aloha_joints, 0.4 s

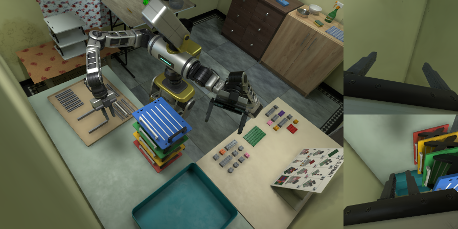R joints 104 20 -98 75 116 -69 -30, 525 1 334, 5 42 -91, -99 14 1, 24. L joints 145 92 -87 116 -117 80 -146, 393 490 652, 93 34 -17, -34 94 0, 110. Torso joints 478. Base. Camera 875 558 1268, -51 -30 -81, -64 76 12
[2.530, 1.602, -1.523, 2.026, -2.045, 1.390, -2.542, 1.00, 1.814, 0.356, -1.713, 1.311, 2.026, -1.199, -0.526, 0.22, 0.478, 0.000, 0.000, 0.000]

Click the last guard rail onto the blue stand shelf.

[2.530, 1.603, -1.523, 2.028, -2.045, 1.390, -2.541, 1.00, 1.737, 0.604, -1.748, 1.484, 1.980, -1.149, -0.649, 0.22, 0.478, 0.000, 0.000, 0.000]
